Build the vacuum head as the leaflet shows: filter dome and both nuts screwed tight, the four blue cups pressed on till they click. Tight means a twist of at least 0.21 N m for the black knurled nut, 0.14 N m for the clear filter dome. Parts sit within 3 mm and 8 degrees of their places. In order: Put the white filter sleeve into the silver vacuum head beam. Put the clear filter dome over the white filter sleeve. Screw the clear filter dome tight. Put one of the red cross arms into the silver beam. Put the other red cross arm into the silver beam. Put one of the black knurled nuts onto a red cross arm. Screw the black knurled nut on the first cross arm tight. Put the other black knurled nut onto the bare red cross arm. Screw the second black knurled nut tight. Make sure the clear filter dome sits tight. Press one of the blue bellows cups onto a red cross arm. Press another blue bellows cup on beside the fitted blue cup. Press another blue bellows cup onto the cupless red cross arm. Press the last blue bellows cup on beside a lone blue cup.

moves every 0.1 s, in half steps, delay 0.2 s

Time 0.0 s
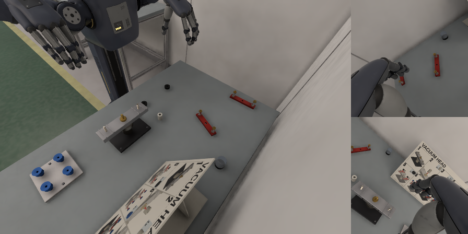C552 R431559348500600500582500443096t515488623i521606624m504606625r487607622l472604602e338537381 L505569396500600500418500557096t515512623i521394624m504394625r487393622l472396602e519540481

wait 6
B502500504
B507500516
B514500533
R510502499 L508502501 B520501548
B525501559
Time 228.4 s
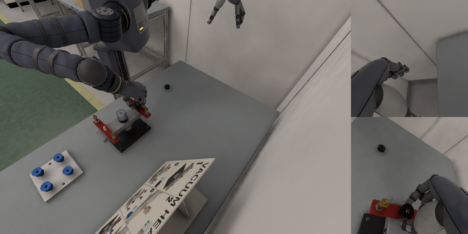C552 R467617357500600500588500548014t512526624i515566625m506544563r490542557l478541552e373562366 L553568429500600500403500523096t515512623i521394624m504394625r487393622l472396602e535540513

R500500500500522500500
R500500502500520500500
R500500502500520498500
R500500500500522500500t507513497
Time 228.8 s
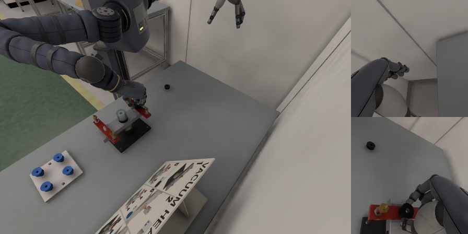C552 R467617357500600500594500534013t512527624i516565625m506545562r489543556l478541551e371560369 L553568429500600500403500523096t515512623i521394624m504394625r487393622l472396602e535540513

R500500502500522500500
R500500500500522500500
R500500500500520500500t509513496i501490497
R500500500500520500500
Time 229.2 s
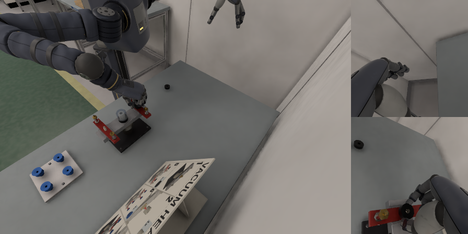C552 R467618357500600500598500519013t511527624i516565625m506545562r489543556l478541551e369556372 L553568429500600500403500523096t515512623i521394624m504394625r487393622l472396602e535540513

R500500500500522500500
R500500500498518500500
hold
hold
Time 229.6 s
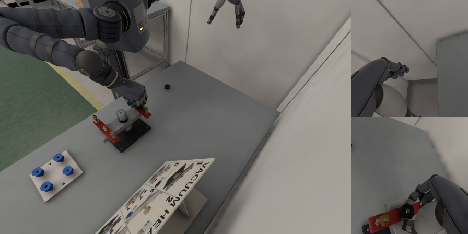C552 R468618357500600501600500504013t511527624i516564625m506545562r489543556l478541551e369552375 L553568429500600500403500523096t515512623i521394624m504394625r487393622l472396602e535540513

Rt511513497
hold
R500500500500500500500t506507499i500495499
Rt499500500i500499500
Rt500499500i500502500
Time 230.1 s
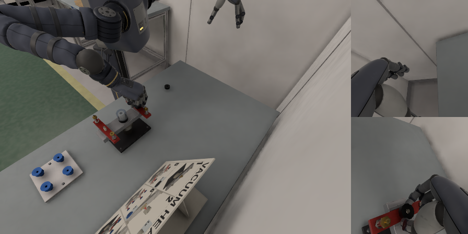C552 R468618357500600500600500503013t511527624i516565625m506545562r489543556l478541551e369552375 L553568429500600500403500523096t515512623i521394624m504394625r487393622l472396602e535540513

Rt500498500
hold
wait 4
R500500500500486500500
R500500500500462500500
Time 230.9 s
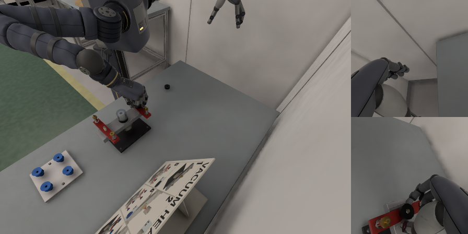C552 R468618357500600500600500502016t511525624i516567625m506545562r489543556l478541551e369552375 L553568429500600500403500523096t515512623i521394624m504394625r487393622l472396602e535540513

R500500500500444500500
R500500498500440500500
R500500500500440502500m500500501
R500500500500438502500
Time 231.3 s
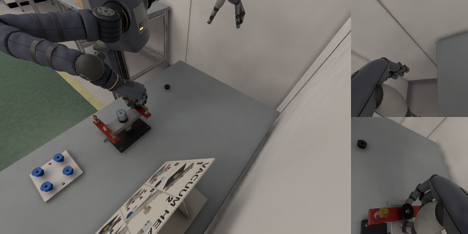C552 R468618357501600500593499538017t511525624i516567625m506545562r489543556l478541551e371560369 L553568429500600500403500523096t515512623i521394624m504394625r487393622l472396602e536540513

R500500500500438500500
R500500500500440500500
R500500500500440500500i500498500
R500500500500452500500
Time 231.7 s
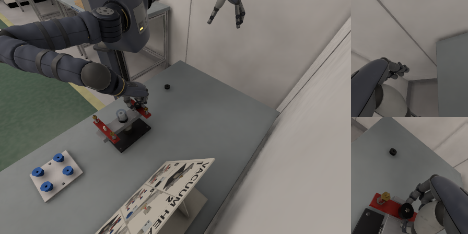C552 R468618357501600500566500575017t511525624i516568625m506545563r489543556l478541551e379564359 L553568429500600500403500523096t515512623i521394624m504394625r487393622l472396602e535540513

hold
R498498500500496502500
hold
hold
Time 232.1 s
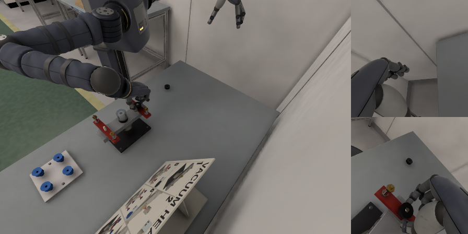C552 R468618357500600500548500588017t511525624i516567625m506545563r489543556l478541551e384565355 L553568429500600500403500523096t515512623i521394624m504394625r487393622l472396602e536540513

R500502500500500500500
Ri501498499
hold
Ri501498499
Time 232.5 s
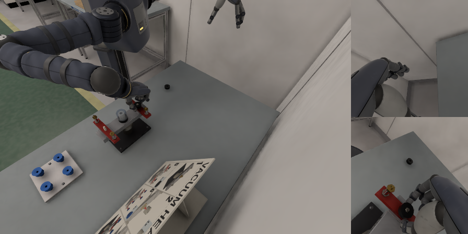C552 R468618357500600500548500588017t511525624i517567625m506545563r489543556l478541551e384565355 L553568429500600500403500523096t515512623i521394624m504394625r487393622l472396602e535540513

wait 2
Rt504505501i498503501m500498511r501497510l501498509
hold
Rt504505500
Rt502503499i500498499
R500498502t502507498i501492498m500500499r500501499l500500499
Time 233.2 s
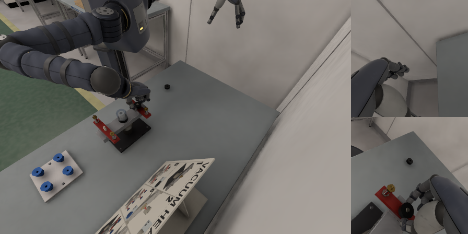C552 R467618357500600500548500588014t513527625i515570626m506543573r490540564l479539559e384565355 L553568429500600500403500523096t515512623i521394624m504394625r487393622l472396602e535540513

Rt502512497i501488497m500500497r500500497l501500497
Rt502513496i501488497
Rm500500497r500500497l501501497
Rm500500497r500500497
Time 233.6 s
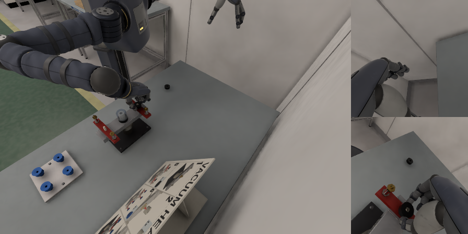C552 R467618357500600500548500588011t514529624i515567625m506543571r490540563l479539557e384565355 L553568429500600500403500523096t515512623i521394624m504394625r487393622l472396602e535540513

Rm500500497l500500498
Rm500500497r500500497l500500498
Rm500500497l500500498
hold
Rm500500497r499501498l500501498
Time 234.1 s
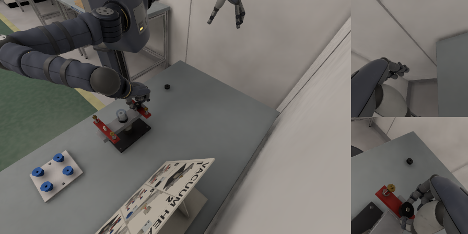C552 R467618357500600500548500588011t514529624i515567625m507543567r491540559l479540554e384565355 L553568429500600500403500523096t515512623i521394624m504394625r487393622l472396602e535540513

hold
hold
Rm500501498r500501499l500501499
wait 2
R500498502500514500500m500501500r500501499l500500499
R500498502500538500500
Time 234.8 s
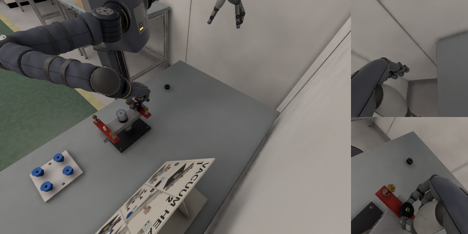C552 R467618357500600500548500588012t514529624i515567625m507544563r490542557l478542552e384565355 L553568429500600500403500523096t515512623i521394624m504394625r487393622l472396602e535540513

R500498502500556500500
R500498500500562500500
R500498500498562500500t507513497i501490498r500501500
R500498498498562498500
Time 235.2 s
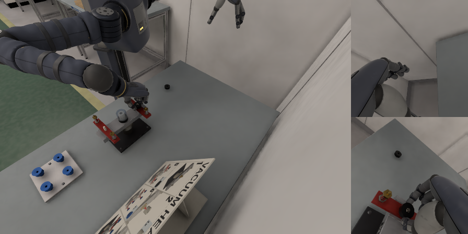C552 R467618357500600500576500565012t509529623i516566625m507545563r490542556l478542551e377563362 L553568429500600500403500523096t515512623i521394624m504394625r487393622l472396602e535540513

R500498498500552498500t512513498
R496498504500536500500
R498498504500524500500
R500498504500520500500t512511497
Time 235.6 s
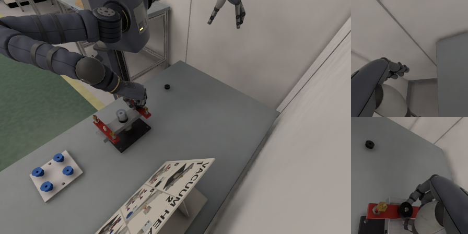C552 R468618356500600500595500532009t509531623i516565625m507545563r490543556l478542551e371558370 L554569428500600500403500523096t515512623i521394624m504394625r487393622l472396602e535540513

R500498504500520500500
R500498504500520500500
R500498504500520500500
R500498504500520502500
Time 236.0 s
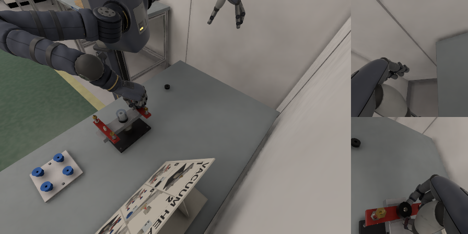C552 R468618355501600500599499517009t510531623i516565625m507545563r490543556l478542551e370554372 L553569428500600500403500523096t515512623i521394624m504394625r487393622l472396602e535540513

R500498506502520502500t511510497i500494498
R499498508502516500500
hold
R501498510
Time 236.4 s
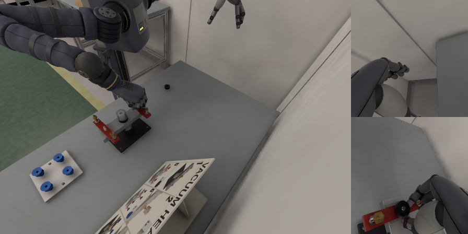C552 R468618354501600500600499503006t512532623i516562624m507545563r490543556l478542551e370550374 L553569428500600500403500523096t515512623i521394624m504394625r487393622l472396602e535540513

hold
hold
R500498504500500500500t506505499i500498499
Rt500501500i500499500
Rt499498500i500502500
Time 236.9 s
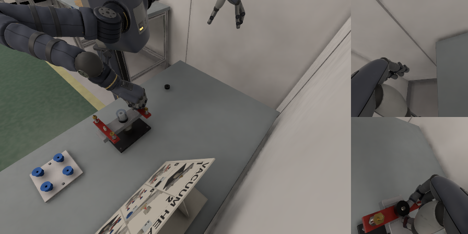C552 R468618354501600500600499502006t513533623i516561624m507545563r490543556l478542551e370550374 L553568428500600500403500523096t515512623i521394624m504394625r487393622l472396602e535540513

Rt499497500i500503500
Ri500503500
hold
Rt502499500i500499500
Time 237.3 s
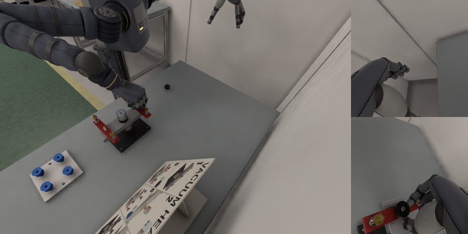C552 R468618355501600500600499502010t510530623i516565624m507545563r490543556l478542551e370550374 L553568429500600500403500523096t515512623i521394624m504394625r487393622l472396602e535540513

Ri500499500
hold
Rt503500500
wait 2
R500500502500488500500
R496500502500464500500
R494500502500446500500
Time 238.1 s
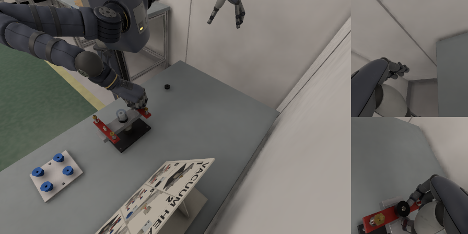C552 R468618355501600500600499506011t512528623i516564624m507545563r490543556l478542551e370551373 L553568429500600500403500523096t515512623i521394624m504394625r487393622l472396602e535540513

R492500501500440500500
R492500501500438502500t499500500
R492500503500438502500i501495499
R500498504500522500500i502492499
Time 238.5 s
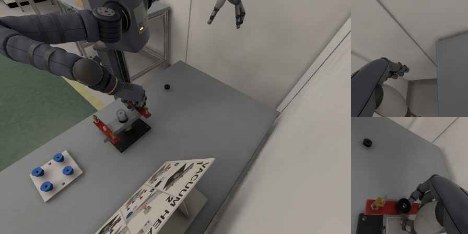C552 R467618354501600500588499547014t513529623i514569625m507545563r490543556l478542551e373560367 L554569428500600500403500523096t515512623i521394624m504394625r487393622l472396602e536540513

Ri502490498
R494496504i501492498
Ri501491498
Ri502489497
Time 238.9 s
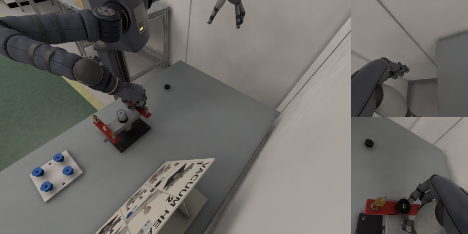C552 R467617355502600499592499538013t512529623i515569625m507545563r490543556l478542551e372559368 L553568429500600500403500523096t515512623i521394624m504394625r487393622l472396602e535540513

R496498500500508500500i502489497
R494498502500522500500
R494498502500534500500i502490497
R496498500500540500500i502489497
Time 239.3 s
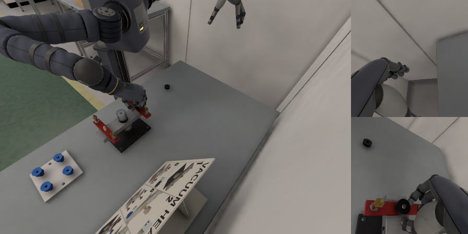C552 R468618355501600500595499532012t512528623i515566624m507545563r490543556l478542551e371558370 L554569429500600500403500523096t515512623i521394624m504394625r487393622l472396602e535540513

R496498500500540500500
R496498500500540500500
R498498500498532500500i501490498
R498498502498516498500
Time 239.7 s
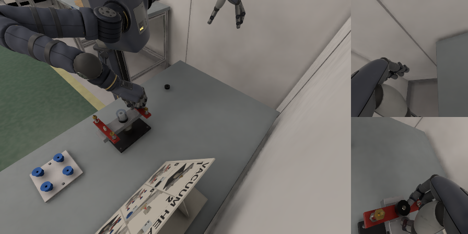C552 R467618355501600500600499503011t512528623i516563624m507545563r490543556l478542551e369550375 L554569429500600500403500523096t515512623i521394624m504394625r487393622l472396602e535540513

R496498500500506498500t500501500i501492498
hold
hold
Rt504501501i501498500m500499511r500497510l501497509
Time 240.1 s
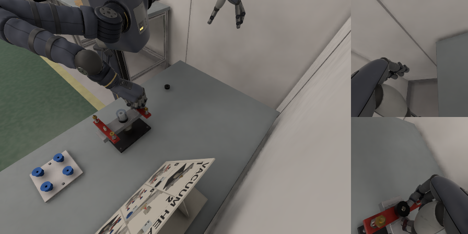C552 R468617355502600499600498496010t511528623i516562624m507545563r490543556l478542551e369547376 L554569429500600500403500523096t515512623i521394624m504394625r487393622l472396602e535540513

R498500500t504506499i501495499m500499509r500498508l501498507
Rt504511498i501491498m500499504r500499503l501499503
Rm500500497r500500497l501501498
Rt502507499i500493499r500500497
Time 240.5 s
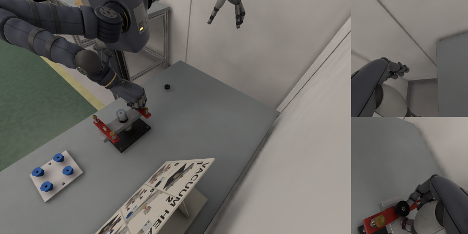C552 R467617355502600499600498496009t513530623i516563625m507544571r490541563l479540557e369547376 L553568429500600500403500523096t515512623i521394624m504394625r487393622l472396602e535540513

Rt502503500i500497500m500500497r500500497l500500498
Ri500497499m500500497l500500498
Rm500501498r500501498l500501498
hold
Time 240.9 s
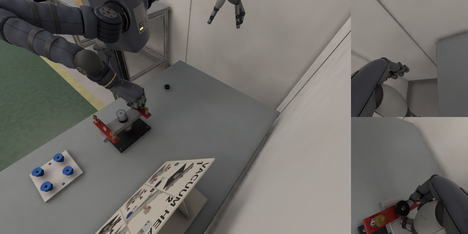C552 R467617355502600499600498496009t513530624i515563625m507544567r490541559l479540554e369547376 L553568429500600500403500523096t515512623i521394624m504394625r487393622l472396602e535540513

Rt502505499i501495499
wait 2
Ri501494499
R500498500500502500500t502507498i501493498
R500498500500504500500t502508498i501492498m500500499r499501499l500500499
Rt502505499i500495499
Rt502504499
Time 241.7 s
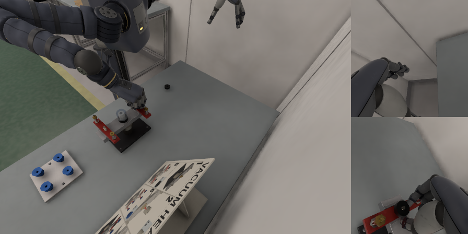C552 R467617354502600499600498495009t513530624i516563625m507544565r490542558l479541553e370547376 L553568429500600500403500523096t515512623i521394624m504394625r487393622l472396602e535540513

Rm499500501r500500501l500500501
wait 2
R500500502t501503499i500497499
Rt500501500i500499500m501500499r500500499l500500499
Rt500499500i500502500
Rt500497500i500503500
Rt500496500i500504500
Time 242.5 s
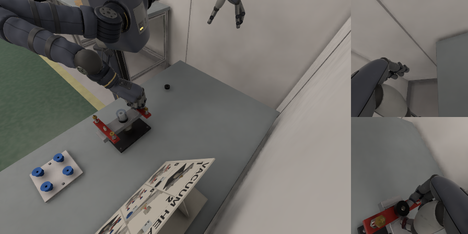C552 R467617355502600499600498494010t513529624i515564625m507544565r490542558l478541552e370547376 L553568429500600500403500523096t515512623i521394624m504394625r487393622l472396602e535540513

hold
Rt501498500i500503500m499499504r500500502l500500502
Rm499500506l500500503
Rt502499500m499500506r500498506l500499504
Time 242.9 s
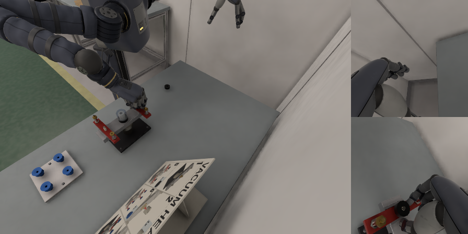C552 R467617355502600499600498494016t513525624i515568625m507544565r490542558l478541552e370547376 L553568429500600500403500523096t515512623i521394624m504394625r487393622l472396602e535540513

Rm500500505l500500503
Rr500499504l501498504
Rm500500502r500500502
Rm500500502r500500502l501499503
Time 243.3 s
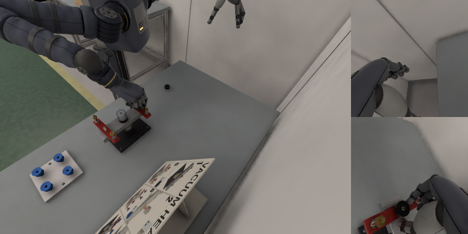C552 R467617355502600499600498494017t515525624i515569625m506543572r490540564l478540557e370547376 L553568429500600500403500523096t515512623i521394624m504394625r487393622l472396602e535540513

hold
R500496500t500498500i500502500r500500501
R500488500500498502500
R500480502500496502500t500496500i500503500
R498472502500494502500
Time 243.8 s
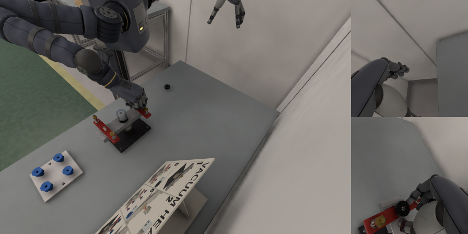C552 R467617355502600499600498494018t515524624i515570625m506543574r490540566l479539560e369546376 L553568429500600500403500523096t515512623i521394624m504394625r487393622l472396602e535540513

R498464500500492502500t500493500i499506500
R500460500502488502500
R500468500502482500500
R502484500500476500500i500502500
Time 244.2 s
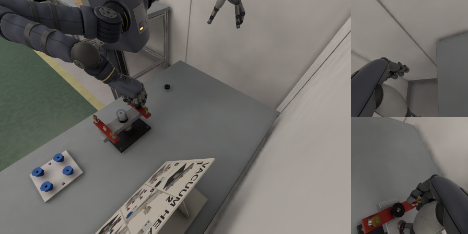C552 R467610355500600499600500500025t515519624i515575625m506543574r490540566l479539560e369548377 L553568429500600500403500523096t515512623i521394624m504394625r487393622l472396602e535540513

R502494500500470500500
R502498500500468502500
R502500502500468502500
R502500502500468500500
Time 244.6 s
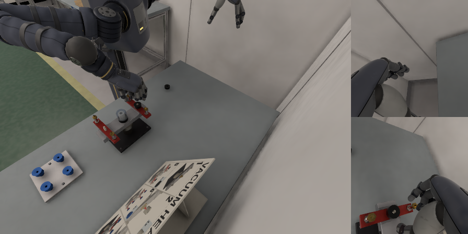C552 R467606355500600499598500519030t515516624i515578625m506543574r490540566l479539560e370553372 L553568429500600500403500523096t515512623i521394624m504394625r487393622l472396602e535540513

R502498504502468500500
R502498502502470500500
R500500502500470500500
R500500504500468500500
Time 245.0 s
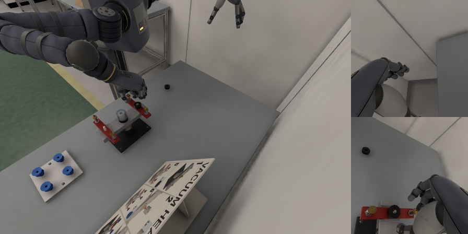C552 R468606355500600500591500542030t515516624i515578625m506543574r490540566l479539560e373557367 L553568429500600500403500523096t515512623i521394624m504394625r487393622l472396602e536540513

R500498504500468500500
R502500502500468500500
R502500502500468502500
R500498502500468502500
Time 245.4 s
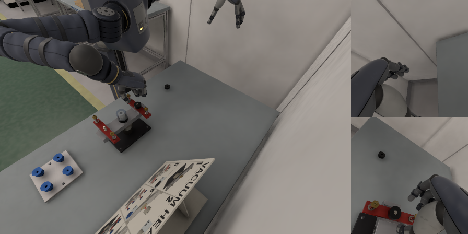C552 R467606356500600500580500560030t515516624i515578625m506543574r490540566l479539560e376559364 L553568429500600500403500523096t515512623i521394624m504394625r487393622l472396602e536540513

R500498502500470500500
R500498502500470500500
R500498502500468500500
R500500502500468500500
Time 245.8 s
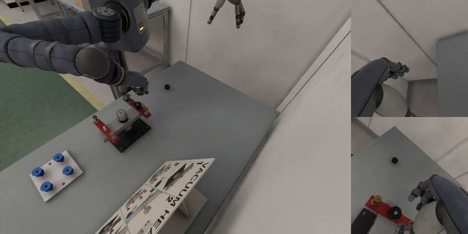C552 R468606356500600500561500579030t515516624i515578625m506543574r490540566l479539560e382562358 L553568429500600500403500523096t515512623i521394624m504394625r487393622l472396602e535540513

R500500502500468500500
R500500502500468502500
R500500502500470502500
R500502502500470500500
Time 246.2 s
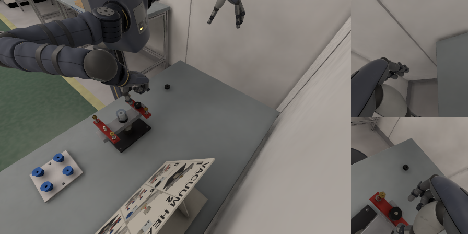C552 R468606357500600500539500592030t515516624i515578625m506543574r490540566l479539560e387563353 L553568429500600500403500523096t515512623i521394624m504394625r487393622l472396602e535540513

R498500504500470500500
R498498502500474502500
R500498502500480502500
R502500502500486500500
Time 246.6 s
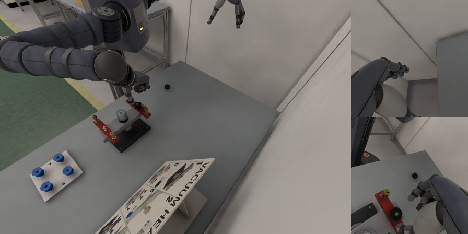C552 R467606357500600500517500598030t515516624i515578625m506543574r490540566l479539560e392564350 L553568429500600500403500523096t515512623i521394624m504394625r487393622l472396602e535540513

R502500500500492500500
hold
hold
hold
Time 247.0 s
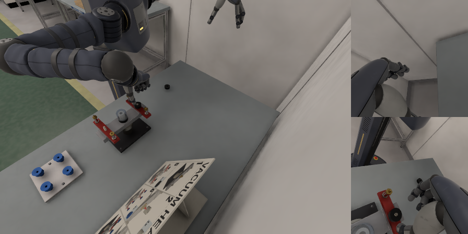C552 R468606357499600500508500600030t515516624i515578625m506543574r490540566l479539560e394564349 L553568429500600500403500523096t515512623i521394624m504394625r487393622l472396602e535540513

Rt500498501i501504501m500500504
Rt500490502i503513502m499502520
Rt500480501i505522500m498522541
Rt500476499i506520499m499548546
Rt501482497i506515497m501559530
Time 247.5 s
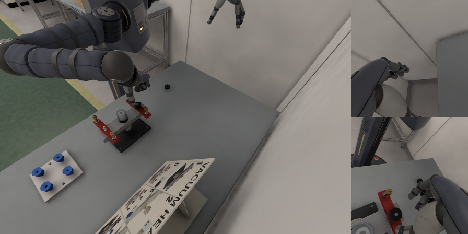C552 R468606357499600500508501600047t515506626i517591627m505546595r490540566l479539560e394564349 L553568429500600500403500523096t515512623i521394624m504394625r487393622l472396602e535540513

Rm502536511
Rt500497499m501521500
hold
hold
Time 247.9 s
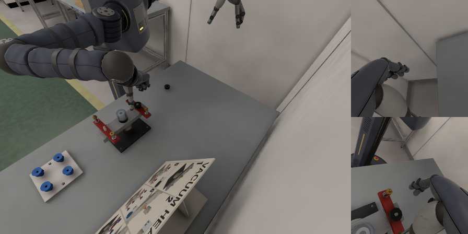C552 R468606357499600500508501600096t515489623i523605624m506600626r490540566l479539560e394564349 L553568429500600500403500523096t515512623i521394624m504394625r487393622l472396602e535540513

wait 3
Rt500511501i500489501m500493500
R500504500t500517501i500484501m500488500
R500508502i500486501m500488500
R500508502t500513500i500488500m500488500
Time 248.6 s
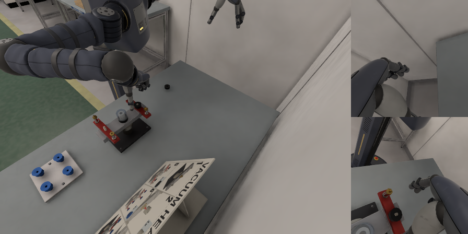C552 R468606357499600500508501600092t515494624i523599625m506602625r490540566l479539560e394564349 L553568429500600500403500523096t515512623i521394624m504394625r487393622l472396602e535540513

R500508502t500513500i500488500m500488500
R500510500t500508500i500489500m500488500
R500510500t500506500i500495500m500489500
R500508500t500503500i500497500m500495500
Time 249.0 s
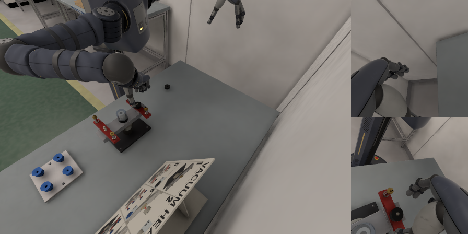C552 R468608357499600500508501600058t515512624i523582625m506586625r490540566l479539560e394564349 L553568429500600500403500523096t515512623i521394624m504394625r487393622l472396602e535540513

R500508500t500501500m501500500
R500508500t500505500i500496500m500499500r500500499l500500499
R500508500t501500500i500499500m500499500r500500501l501500500
R500508500t500505500i500498500m500496500r500500499l500500499
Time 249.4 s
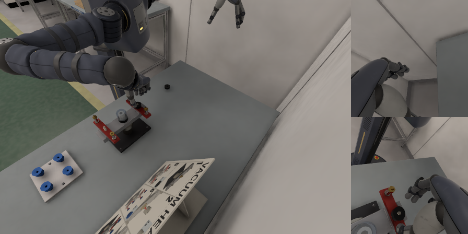C552 R468610357499600500508500600049t515515624i523578625m506580625r490540566l479539560e394564349 L553568429500600500403500523096t515512623i521394624m504394625r487393622l472396602e535540513

R500510500t500499500i501502500m500499500r500500501l500500501
R500510500
R500510500i500502500
R500510500
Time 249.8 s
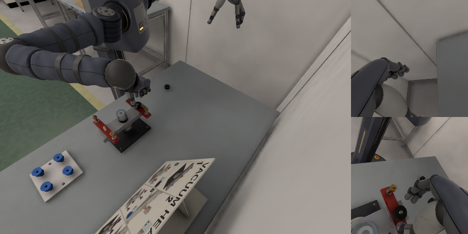C552 R468612357499600500508500600044t515518624i524577625m506577625r490540566l479539560e394564349 L553568429500600500403500523096t515512623i521394624m504394625r487393622l472396602e535540513

R500510502l500500499
R500508502
R498508502
R498508500
